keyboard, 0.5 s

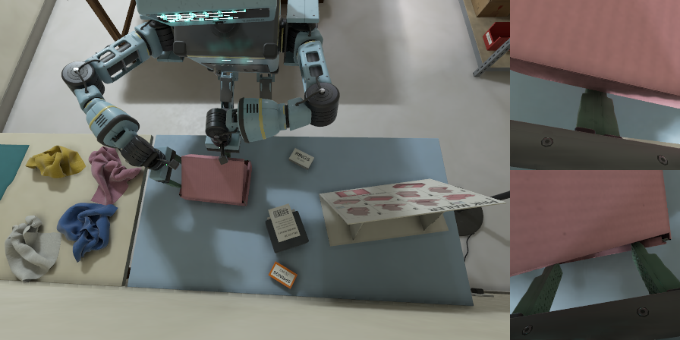R -326 894 311, 32 95 -4, -11 -1 -99, 80. L -155 891 377, -1 100 -8, -99 0 11, 0. Base. Camera 980, -6 94 34, 100 6 0

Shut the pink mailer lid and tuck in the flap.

R> r4 L> f9 s1
